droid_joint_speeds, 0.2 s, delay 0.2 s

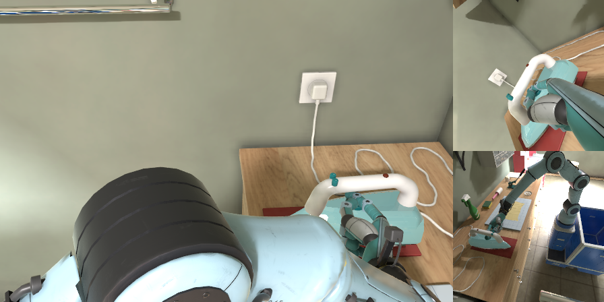R joints -21 8 41 87 92 65 -40, 745 455 96, -62 76 -18, 78 58 -21, 0, tips 39 93 112, 34 130 145, 6 48 76, -12 45 70, -26 44 65. Camera 515 -120 680, 5 80 -60, 100 -6 0

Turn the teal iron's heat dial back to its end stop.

[0.02, -0.02, 0.01, 0.02, -0.01, 0.01, -0.01, 1.00, 0.000, 0.000, 0.000, 0.000, 0.000, 0.000, 0.000, 0.000, 0.000, 0.000, 0.000, 0.000, 0.000, 0.000, 0.000]
